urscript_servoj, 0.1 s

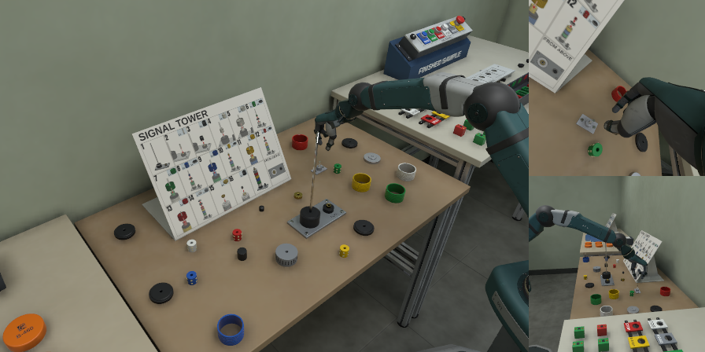R joints 68 44 72 28 0, 339 -653 97, 0 0 -100, 38 -93 0, 11, tips 15 29 124, 15 65 125, 6 44 74. Torso joints 480. Base. Camera 769 405 827, -17 -78 -61, -98 22 1
servoj([1.1880, 0.7615, 1.2503, 0.4874, -0.0050])
rq_move(227)
set_thumb([0.015, 0.029, 0.124])
set_index([0.015, 0.065, 0.125])
set_middle([0.006, 0.044, 0.074])
set_torso([0.480])
set_base([0.000, 0.000, 0.0000])

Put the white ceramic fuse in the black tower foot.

servoj([1.1848, 0.7745, 1.2575, 0.4666, -0.0028])
set_thumb([0.015, 0.028, 0.125])
set_index([0.015, 0.066, 0.125])
